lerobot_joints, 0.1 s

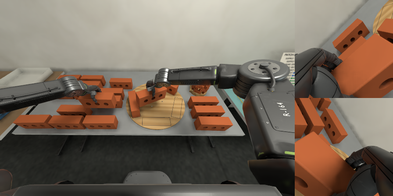R joints 97 26 -112 94 63 -44 57, 580 -23 205, 1 1 -100, 89 46 1, 53, tips 13 7 105, 17 73 105, 3 73 105, -11 73 102, -23 74 92. L joints 104 68 -120 111 56 -47 58, 536 307 204, 0 0 -100, -100 2 0, 54, tips 12 -9 105, 18 -74 106, 3 -75 105, -11 -75 102, -23 -74 91. Torso joints 731. Base. Head 0 49. Camera 133 -1 660, 66 0 -75, 0 -100 0
{"right_j1.pos": 97.2, "right_j2.pos": 25.8, "right_j3.pos": -112.3, "right_j4.pos": 94.2, "right_j5.pos": 62.5, "right_j6.pos": -44.4, "right_j7.pos": 57.1, "right_grip.pos": 66, "right_thumb_x.pos": 13.4, "right_thumb_y.pos": 6.9, "right_thumb_z.pos": 104.8, "right_index_x.pos": 17.4, "right_index_y.pos": 72.8, "right_index_z.pos": 105.4, "right_middle_x.pos": 3.4, "right_middle_y.pos": 73.1, "right_middle_z.pos": 105.4, "right_ring_x.pos": -10.5, "right_ring_y.pos": 73.0, "right_ring_z.pos": 102.4, "right_little_x.pos": -23.3, "right_little_y.pos": 73.7, "right_little_z.pos": 92.1, "left_j1.pos": 103.7, "left_j2.pos": 67.7, "left_j3.pos": -119.8, "left_j4.pos": 110.6, "left_j5.pos": 56.4, "left_j6.pos": -47.3, "left_j7.pos": 57.8, "left_grip.pos": 66, "left_thumb_x.pos": 12.1, "left_thumb_y.pos": -8.5, "left_thumb_z.pos": 104.6, "left_index_x.pos": 18.2, "left_index_y.pos": -74.5, "left_index_z.pos": 105.6, "left_middle_x.pos": 3.3, "left_middle_y.pos": -74.9, "left_middle_z.pos": 105.0, "left_ring_x.pos": -10.7, "left_ring_y.pos": -74.9, "left_ring_z.pos": 102.3, "left_little_x.pos": -23.0, "left_little_y.pos": -74.3, "left_little_z.pos": 91.0, "t1.pos": 731.3, "forward.pos": 0.0, "left.pos": 0.0, "turn_left.pos": 0.0, "pan.pos": 0.0, "tilt.pos": 48.8}

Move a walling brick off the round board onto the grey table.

{"right_j1.pos": 97.2, "right_j2.pos": 25.8, "right_j3.pos": -112.3, "right_j4.pos": 94.0, "right_j5.pos": 62.6, "right_j6.pos": -44.4, "right_j7.pos": 56.9, "right_grip.pos": 48, "right_thumb_x.pos": 14.6, "right_thumb_y.pos": 50.9, "right_thumb_z.pos": 90.8, "right_index_x.pos": 16.6, "right_index_y.pos": 47.7, "right_index_z.pos": 101.4, "right_middle_x.pos": 4.0, "right_middle_y.pos": 60.2, "right_middle_z.pos": 103.3, "right_ring_x.pos": -9.9, "right_ring_y.pos": 66.5, "right_ring_z.pos": 101.8, "right_little_x.pos": -23.9, "right_little_y.pos": 73.2, "right_little_z.pos": 92.0, "left_j1.pos": 103.7, "left_j2.pos": 67.6, "left_j3.pos": -119.7, "left_j4.pos": 110.5, "left_j5.pos": 56.5, "left_j6.pos": -47.3, "left_j7.pos": 57.8, "left_grip.pos": 48, "left_thumb_x.pos": 11.8, "left_thumb_y.pos": -52.0, "left_thumb_z.pos": 89.7, "left_index_x.pos": 18.0, "left_index_y.pos": -49.6, "left_index_z.pos": 102.5, "left_middle_x.pos": 3.2, "left_middle_y.pos": -62.1, "left_middle_z.pos": 103.2, "left_ring_x.pos": -10.0, "left_ring_y.pos": -69.6, "left_ring_z.pos": 102.4, "left_little_x.pos": -22.8, "left_little_y.pos": -69.0, "left_little_z.pos": 92.0, "t1.pos": 731.4, "forward.pos": -9.3, "left.pos": 55.7, "turn_left.pos": -0.1, "pan.pos": 0.0, "tilt.pos": 48.8}
